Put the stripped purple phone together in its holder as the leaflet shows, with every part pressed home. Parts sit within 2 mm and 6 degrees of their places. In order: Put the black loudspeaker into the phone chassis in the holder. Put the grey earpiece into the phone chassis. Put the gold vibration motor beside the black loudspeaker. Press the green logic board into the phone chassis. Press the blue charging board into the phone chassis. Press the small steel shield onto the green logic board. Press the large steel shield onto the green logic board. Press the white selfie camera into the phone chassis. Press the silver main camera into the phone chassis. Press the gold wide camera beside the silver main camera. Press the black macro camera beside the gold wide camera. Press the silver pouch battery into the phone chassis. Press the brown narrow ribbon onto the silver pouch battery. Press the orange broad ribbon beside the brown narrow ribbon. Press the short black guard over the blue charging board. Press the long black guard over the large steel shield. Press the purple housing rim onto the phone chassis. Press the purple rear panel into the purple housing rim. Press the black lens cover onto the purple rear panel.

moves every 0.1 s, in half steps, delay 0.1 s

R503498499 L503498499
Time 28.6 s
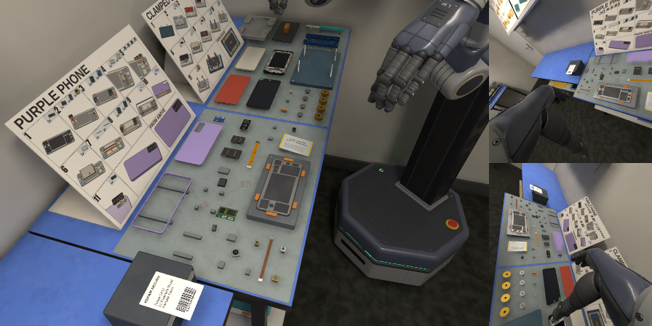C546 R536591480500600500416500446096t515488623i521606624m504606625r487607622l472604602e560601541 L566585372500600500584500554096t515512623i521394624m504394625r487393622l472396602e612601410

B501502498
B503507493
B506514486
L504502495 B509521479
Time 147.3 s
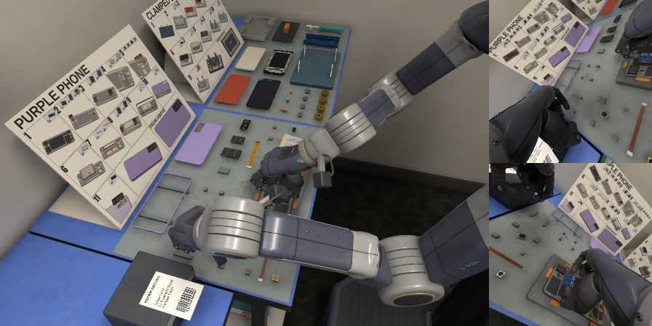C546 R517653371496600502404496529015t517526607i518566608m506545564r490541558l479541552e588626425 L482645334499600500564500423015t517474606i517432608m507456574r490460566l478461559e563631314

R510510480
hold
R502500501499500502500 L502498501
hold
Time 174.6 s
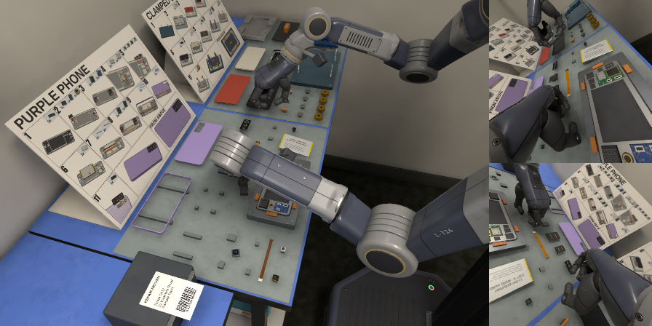C546 R518645443500600500404500474009t517530607i518565608m507543574r490540566l479539560e615619453 L499661389500600499500499400015t517475607i518432608m506457574r490460566l479461560e560627326

L503506499
hold
L501502498
L501502498
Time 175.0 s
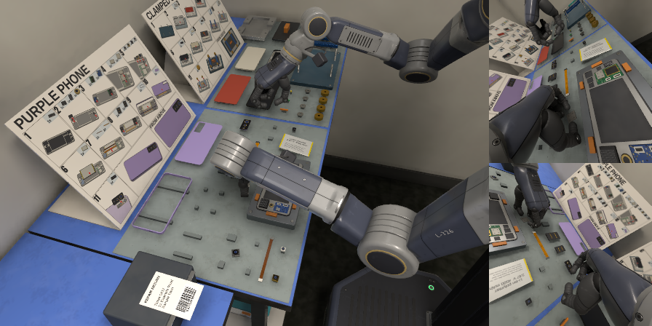C546 R518645443500600500404500474009t517530607i518565608m507543574r490540566l479539560e615619453 L499663389500600500500500400015t517475607i518432608m506457574r490460566l479461560e561628325

L501502498
Li499499500
hold
hold
L501502498
hold
Li499498501
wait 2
Lt500495500i500504501
hold
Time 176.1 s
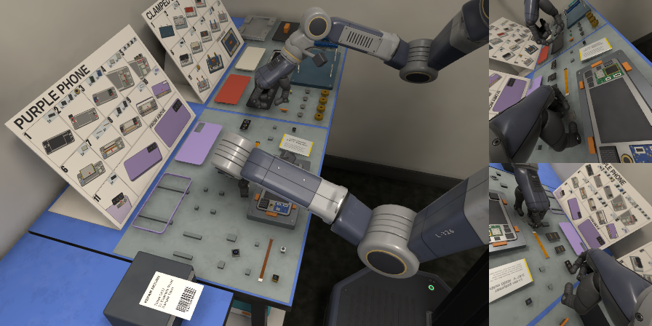C546 R518645443500600500404500474009t517530607i518565608m507543574r490540566l479539560e615619453 L499663389500600500500500400015t517475606i517432607m506457574r490460566l479461560e561628325

hold
L501500496t500498500i500505501
hold
Lt500498500i500505500
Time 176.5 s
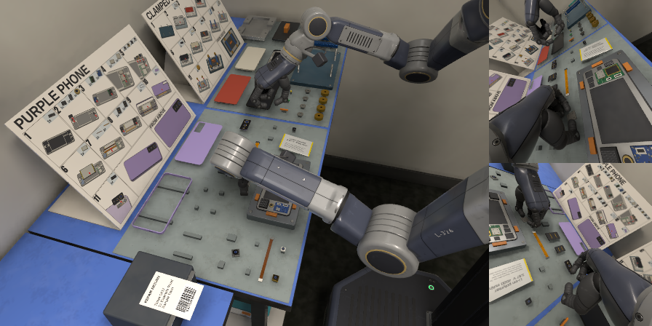C546 R518645443500600500404500474009t517530607i518565608m507543574r490540566l479539560e615619453 L499663389500600500500500400007t517469606i518437608m506457574r490460566l479461560e560628326

Lt500497500i500505500
Li500505500
Lt500500499i500502499r500500499
L501498496t501497497i501504497m500500497r500500497l500500498
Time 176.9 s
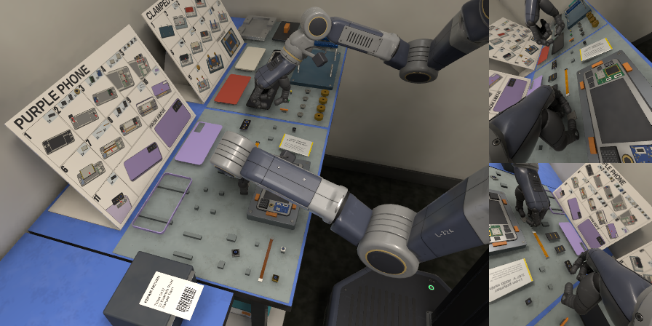C546 R518645443500600500404500474009t517530607i518565608m507543574r490540566l479539560e615619453 L499663389500600500500500400005t517469607i518440609m506457574r490460566l479461560e560628326

L501492498
L501482498t501495498i501505498m500500497r500500497l501500497
L503480499t500496498m500500497r500500497
L503480499m500500497l501500497
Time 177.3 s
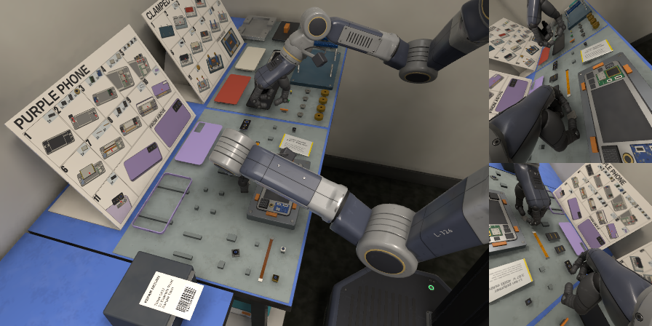C546 R517645443500600500404500474009t517530607i518565608m507543574r490540566l479539560e615619453 L499661389500600500500500400005t518468607i518440608m507457571r490460563l479461557e560627326

L503480499m500500497r500500497
L501484498
Lt499497498m500500497r500499497l500499498
hold
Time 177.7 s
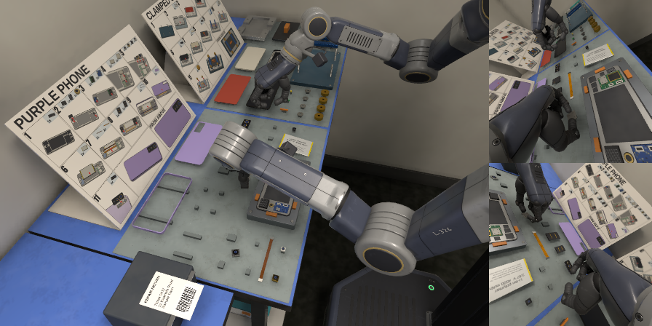C546 R518645443500600500404500474009t517530607i518565608m507543574r490540566l479539560e615619453 L499657389500600500500500400005t518468607i518440608m507457567r490460560l479461554e560627326

hold
L513484500500504500500m500499499r500499499l500499499
L525468503500506500500
L535470504500510500500
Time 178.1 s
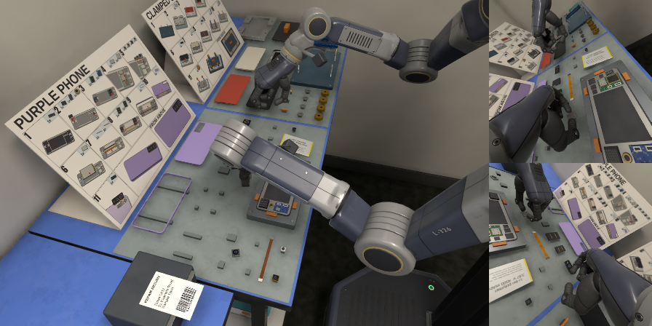C546 R517645443500600500404500474009t517530607i518565608m507543574r490540566l479539560e615619453 L501655389500600500498500400005t518468607i518440609m507456565r490459558l479459552e559627326

L541480504500514500500
L549488505500516500500
L557496506500520500500
L561500508501522498500
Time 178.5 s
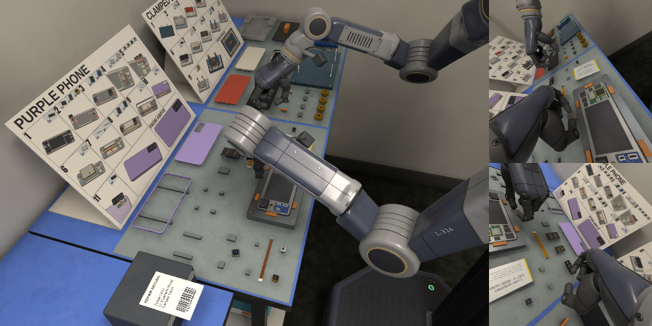C546 R518645443500600500404500474009t517530607i518565608m507543574r490540566l479539560e615619453 L511651391499600499487499401005t518468607i518440609m507456565r490459558l479459552e562628326

L560500510501520498500
L556504510500518500500
L550510508500514500500
L539516504501510498500
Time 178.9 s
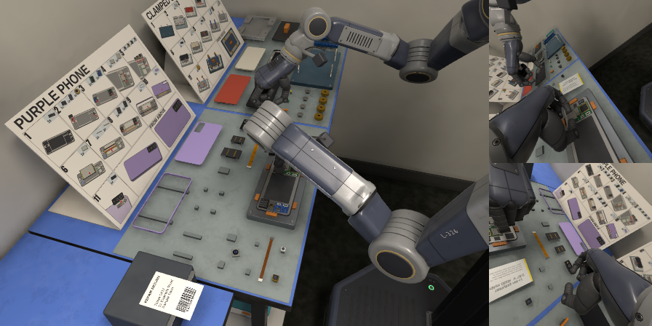C546 R518645443500600500404500474009t517530607i518565608m507543574r490540566l479539560e615619453 L523652394500600500473499404005t518468607i518440609m507456565r490459558l479459552e566630325

L531522503503508499500
L519516501
hold
L501498498500500500500
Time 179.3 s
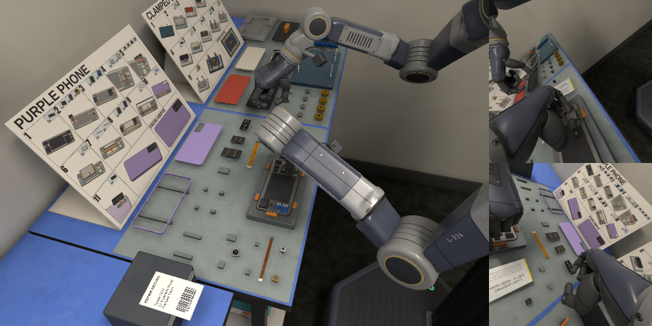C546 R518645443500600500404500474009t517530607i518565608m507543574r490540566l479539560e615619453 L529656394500600500469500405005t518468607i518440609m507456565r490459558l479459552e570632323

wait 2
L501500498
L501502498
L501504498
L501504498
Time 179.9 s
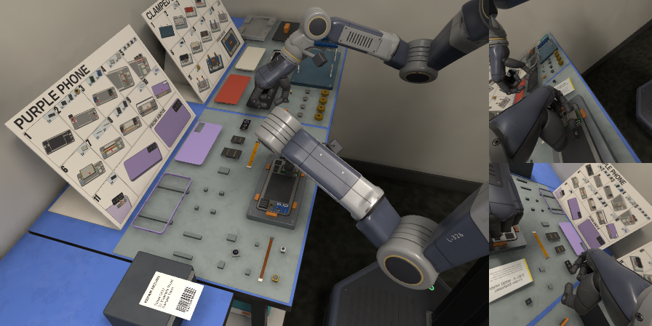C546 R518645443500600500404500474009t517530607i518565608m507543574r490540566l479539560e615619453 L529656395500600500468500405005t518468607i518440609m507456565r490459558l479459552e570632323

L503504499
hold
L503502499497500501500
hold
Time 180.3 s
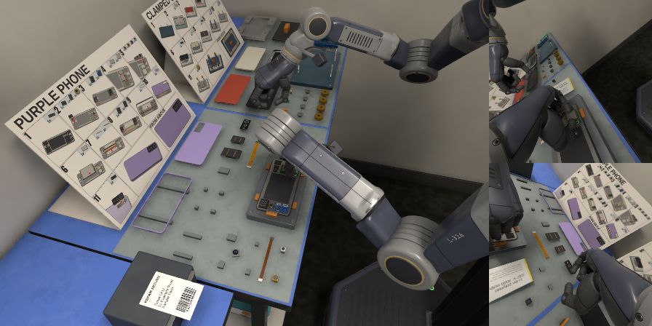C546 R518645443500600500404500474009t517530607i518565608m507543574r490540566l479539560e615619453 L529657395500600500469500405005t518468607i518440608m507456565r490459558l479459552e570632323

L501500498500500500500
hold
hold
hold
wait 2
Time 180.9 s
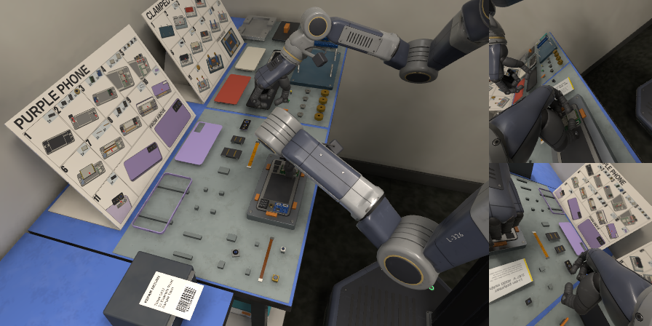C546 R518645443500600500404500474009t517530607i518565608m507543574r490540566l479539560e615619453 L529657395500600500469500405005t518468607i518440608m507456565r490459558l479459552e570632323

hold
Lt500498499i501503498
Lt500501500i500501500
Lt500502500i500498500
L501498498t500503500i499497500
Lt500504500i499495500
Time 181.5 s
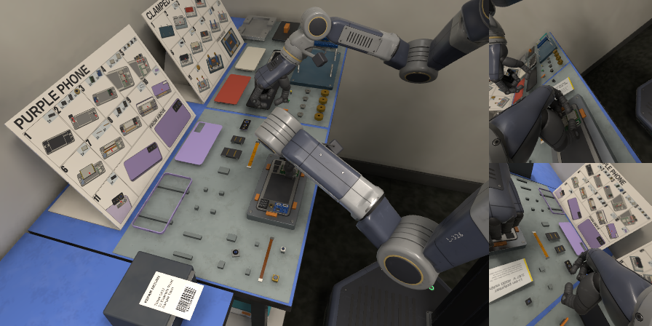C546 R518645443500600500404500474009t517530607i518565608m507543574r490540566l479539560e615619453 L529657395500600500469500405006t518469607i518440608m507456565r490459558l479459552e570632323

Lt500502500
Li500497500m500500502r500500502l500501501
hold
hold
